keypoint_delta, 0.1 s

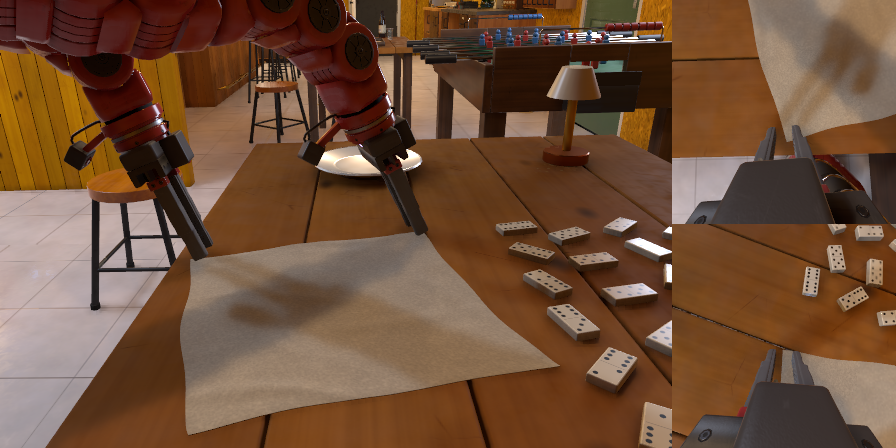R 94 271 657, 40 91 8, 23 -2 -97, 23. L -177 269 599, 34 94 -1, 3 -3 -100, 23. Camera 289, -1 38 92, 100 3 0

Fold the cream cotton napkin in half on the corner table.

R500507500 L500506500
